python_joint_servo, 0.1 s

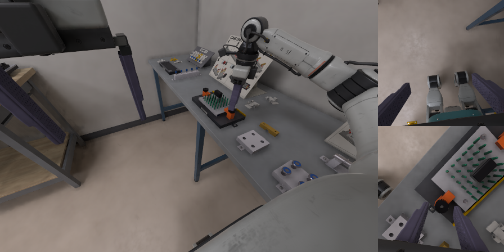R joints 91 62 -73 85 -91 108 166, 483 -416 97, 0 0 -100, 59 -81 0, 52. L joints 111 14 -68 90 -67 115 -94, 371 31 248, 0 0 -100, 0 -100 0, 128. Torso joints 278. Base. Head -26 43. Camera 145 -36 403, 66 -32 -68, -44 -90 0
right.servo_j([1.593, 1.084, -1.270, 1.477, -1.591, 1.889, 2.904])
right.gripper.move(0.052)
left.servo_j([1.946, 0.240, -1.190, 1.567, -1.168, 2.011, -1.647])
left.gripper.move(0.128)
torso.move(0.278)
base.move(0.000, 0.000, 0.000)
head.move(-0.450, 0.749)

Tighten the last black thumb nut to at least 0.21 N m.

right.servo_j([1.701, 1.057, -1.339, 1.441, -1.550, 1.919, 2.775])
right.gripper.move(0.090)
left.servo_j([1.955, 0.236, -1.185, 1.553, -1.163, 2.020, -1.651])
torso.move(0.273)
head.move(-0.448, 0.749)
